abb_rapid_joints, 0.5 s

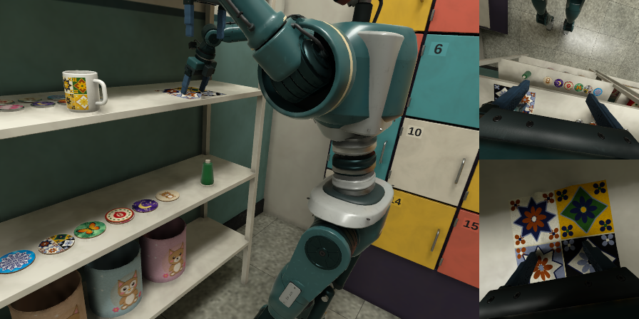R joints 109 14 -111 72 93 -68 56, 616 -60 1116, 39 1 -92, 4 -100 0, 88. L joints 140 27 -109 91 -46 97 -121, 402 109 1311, 0 0 -100, 0 100 0, 110. Torso joints 479. Camera -219 771 1302, 54 -76 -36, -79 -60 7
T_ROB_R: MoveAbsJ [108.7,14.4,-110.5,72.1,93.4,-67.8,55.7], vmax, fine, tool0;
T_ROB_R: g_MoveTo 88.0;
T_ROB_L: MoveAbsJ [140.4,27.3,-108.7,90.8,-46.2,96.9,-121.3], vmax, fine, tool0;
T_ROB_L: g_MoveTo 110.0;
Set_torso [478.7];

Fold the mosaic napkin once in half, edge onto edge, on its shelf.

T_ROB_R: MoveAbsJ [109.1,6.9,-110.2,72.7,94.0,-68.2,63.1], vmax, fine, tool0;
T_ROB_R: g_MoveTo 87.7;
T_ROB_L: MoveAbsJ [140.3,27.2,-108.7,90.5,-46.2,97.0,-121.4], vmax, fine, tool0;
